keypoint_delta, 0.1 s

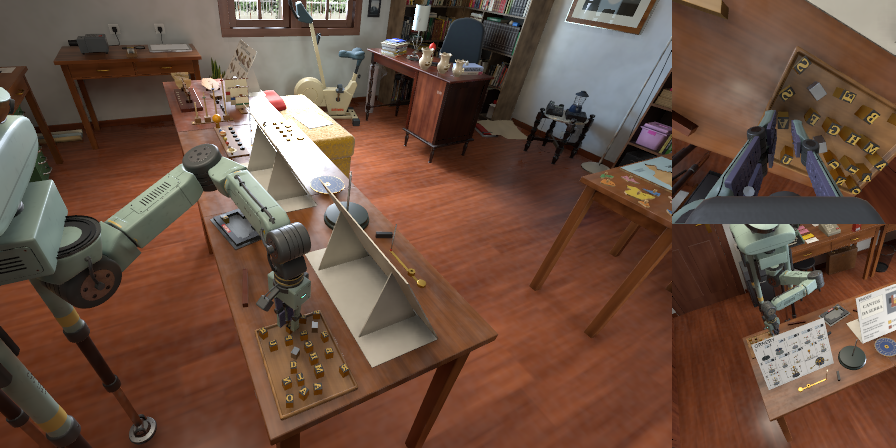R -68 698 531, 0 100 0, 78 1 -63, 19. Base. Camera 746, 4 60 80, 100 -6 0

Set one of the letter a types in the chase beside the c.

R499502503502500498502500498 B500500500
